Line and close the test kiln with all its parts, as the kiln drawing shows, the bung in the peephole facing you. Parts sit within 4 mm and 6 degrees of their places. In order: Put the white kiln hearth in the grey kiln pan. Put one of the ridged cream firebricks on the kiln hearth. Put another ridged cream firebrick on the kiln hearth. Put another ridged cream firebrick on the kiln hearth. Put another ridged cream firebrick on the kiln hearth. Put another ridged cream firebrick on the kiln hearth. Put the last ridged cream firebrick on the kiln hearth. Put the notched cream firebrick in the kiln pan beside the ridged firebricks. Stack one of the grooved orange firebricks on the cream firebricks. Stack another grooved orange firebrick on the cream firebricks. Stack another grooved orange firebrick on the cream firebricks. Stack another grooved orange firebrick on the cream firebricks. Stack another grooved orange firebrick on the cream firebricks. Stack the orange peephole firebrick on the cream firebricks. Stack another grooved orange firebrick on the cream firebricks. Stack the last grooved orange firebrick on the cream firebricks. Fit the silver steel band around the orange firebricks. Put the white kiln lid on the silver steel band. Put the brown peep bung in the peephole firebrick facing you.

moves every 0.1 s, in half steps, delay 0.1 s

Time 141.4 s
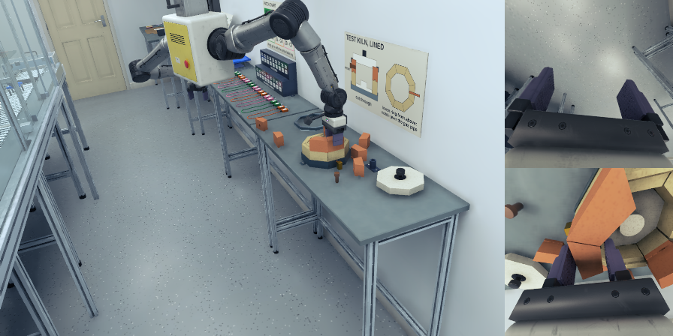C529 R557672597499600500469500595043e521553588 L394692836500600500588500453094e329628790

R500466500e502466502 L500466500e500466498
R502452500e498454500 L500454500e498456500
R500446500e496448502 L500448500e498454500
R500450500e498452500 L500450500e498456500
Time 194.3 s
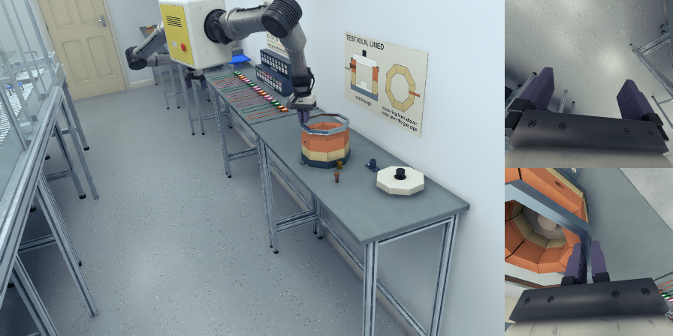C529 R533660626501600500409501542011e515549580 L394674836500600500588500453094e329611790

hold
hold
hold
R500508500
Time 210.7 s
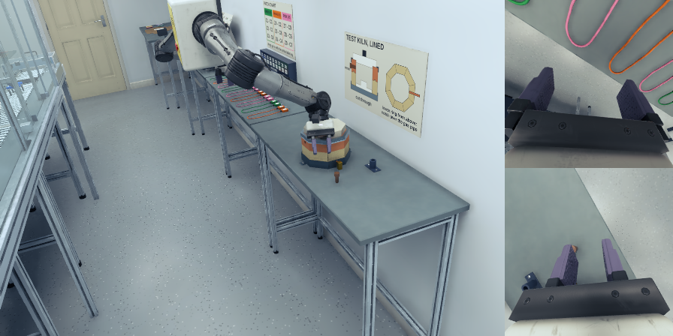C529 R543667564496581442400500507038e483585562 L438674840500600500569500428094e361611817

R539542480500516500500
R525532486500510500500
R512518493
hold
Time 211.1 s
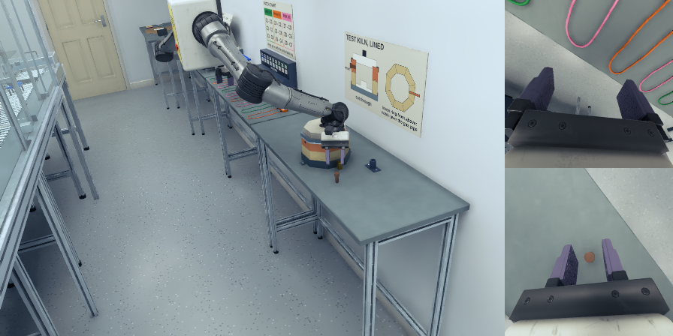C529 R552676560488582444402499520038e488598569 L438674840500600500569500428094e361611817

hold
hold
R500512498
R502526498
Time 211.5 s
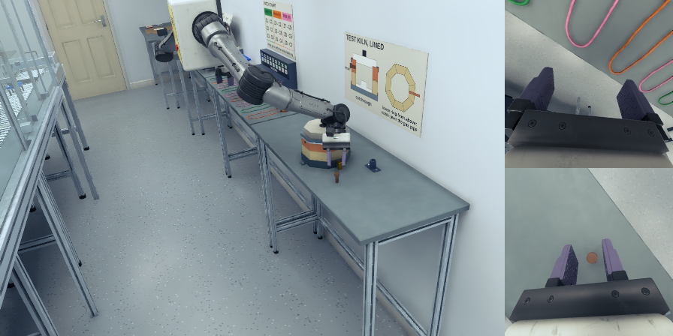C529 R552677560489582444402500520038e488599569 L438674840500600500569500428094e361611817

R502536500
R502536502
R500530502
R500520500
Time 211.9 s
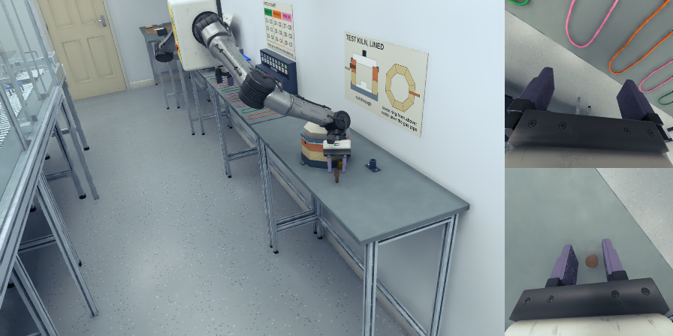C529 R553685560488582444402500520038e489603572 L438674840500600500569500428094e361611817

R500510500
hold
R500500500
R500500500500500500472
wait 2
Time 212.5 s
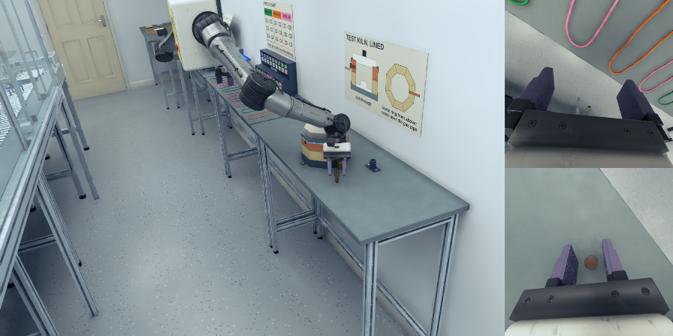C529 R553687560489582444402500520038e490605573 L438674840500600500569500428094e361611817

hold
hold
hold
hold
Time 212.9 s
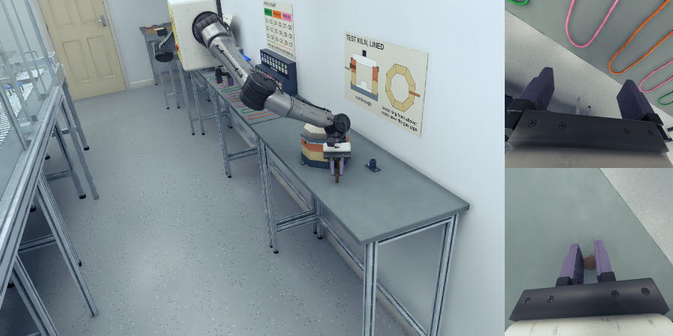C529 R553687560489582444402500520019e490605573 L438674840500600500569500428094e361611817

hold
R500486498
R498460498
R496440500500502496500
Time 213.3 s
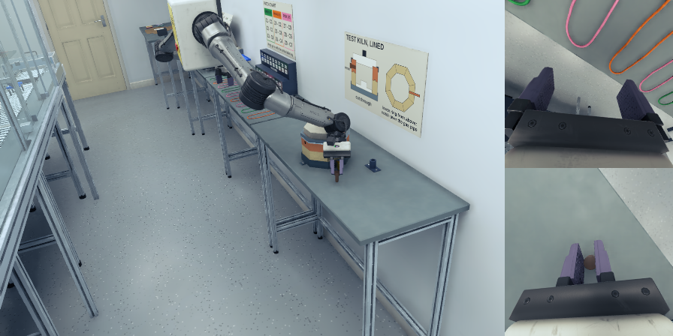C529 R553684560489582444402500519019e490605572 L438674840500600500569500428094e361611817

R494434506502504492500
R491450511505504490500
R487474513507506490500
R489492509507504490500
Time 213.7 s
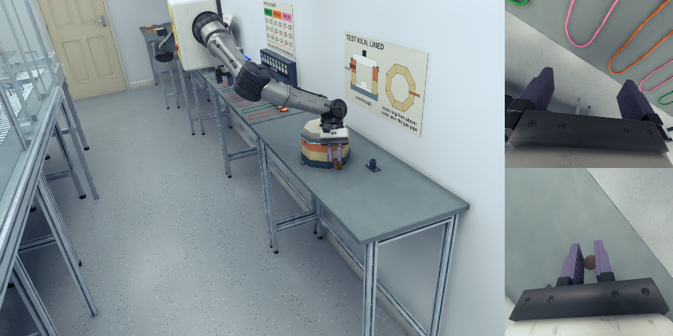C529 R551672561493584446403506523019e486594566 L438674840500600500569500428094e361611817

R496498506
hold
hold
hold
R494500506504504494500
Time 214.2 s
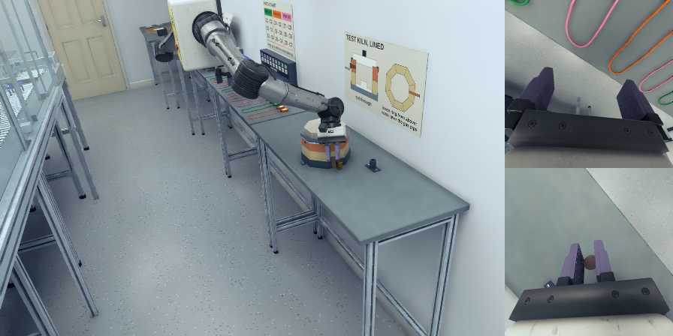C529 R550672562494585448403508523019e485592565 L438674840500600500569500428094e361611817

R485500511509508487500
R477498519513510477500
R470498524518512473500
R468498528520514471500
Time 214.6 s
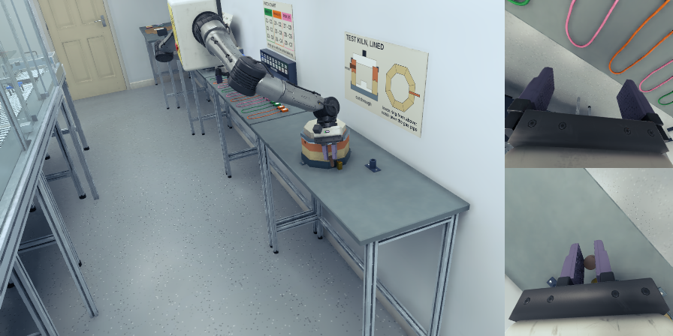C529 R547672565501588453405516528019e482587563 L438674840500600500569500428094e361611817

R470498528520514471500
R468496528522514471500
R468496528524514473500
R470496528524514473500
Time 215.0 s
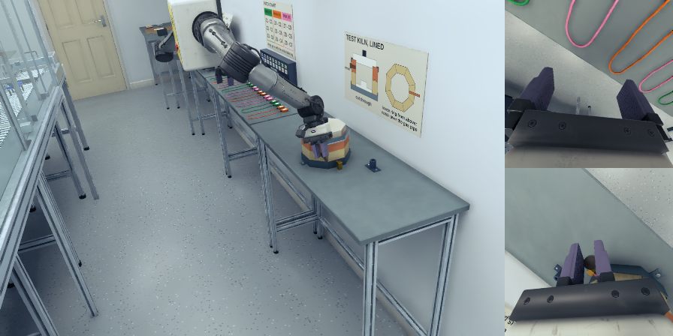C529 R540671571518593467415532543019e478571559 L438674840500600500569500428094e361611817

R472496528524516473500
R470494528524516475500
R470494528524514475500
R468494528526514476500
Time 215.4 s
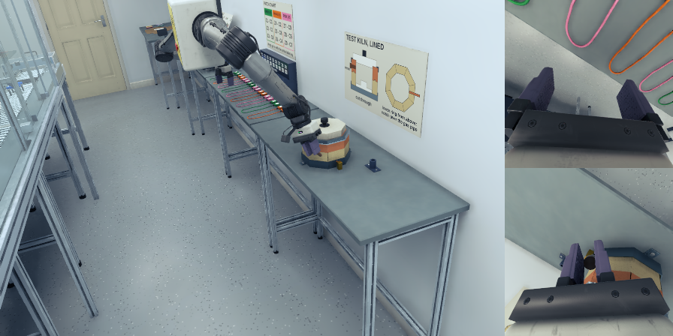C529 R533670577533592480428538558019e478562558 L438674840500600500569500428094e361611817

R468494530528514476500
R470494530527514478500
R470494530527514478500
R472496528529514478500
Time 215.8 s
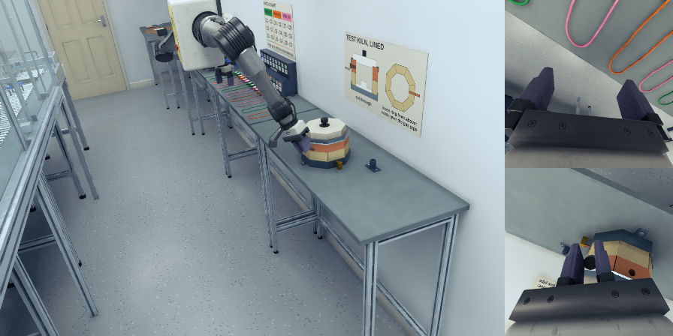C529 R527669584547588494441537572019e475558558 L438674840500600500569500428094e361611817

R472496526529514480500
R474496528529514480500
R474496530531512480500
R474500532533510480500
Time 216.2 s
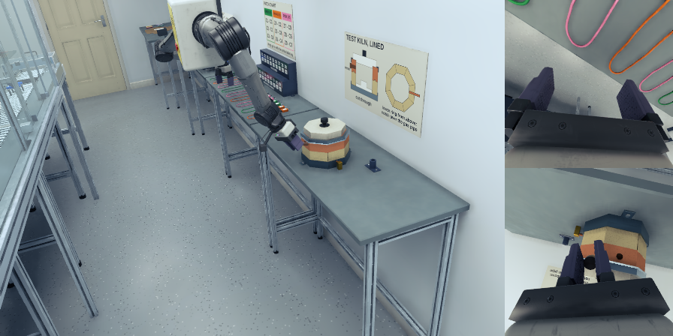C529 R521668590560580506454528584019e472559557 L438674840500600500569500428094e361611817

R476504533533510480500
R480508535531510482500
R484512535531510484500
R494524534531510484500
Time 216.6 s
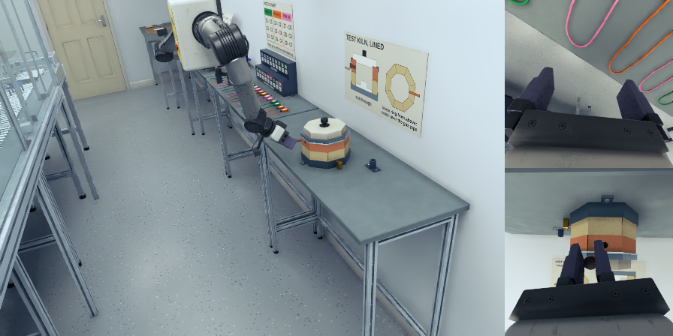C529 R516669597571568519463513592019e473565557 L438674840500600500569500428094e361611817

R502532530527508486500
R511536525517504491500
R515532517508502496500
R513520509
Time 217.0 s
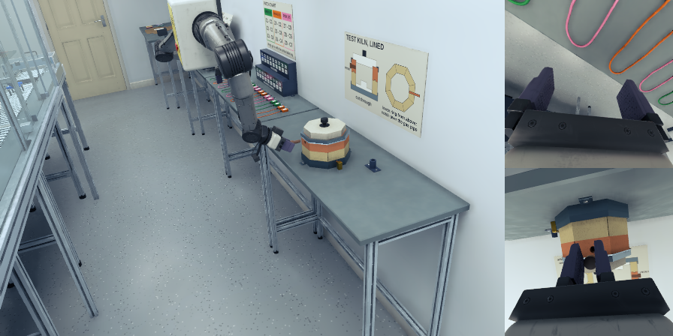C529 R516675602578558525468501595019e475574558 L438674840500600500569500428094e361611817

hold
hold
hold
hold
R510500503
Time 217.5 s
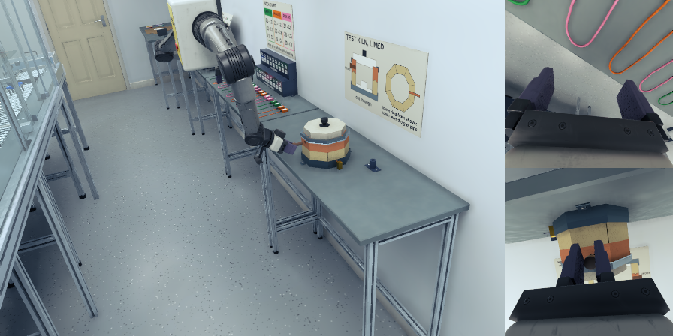C529 R518678603578557526469500595019e475577558 L438674840500600500569500428094e361611817

R518498503498498502500
R522498505
R518500505500500502500
R510500503
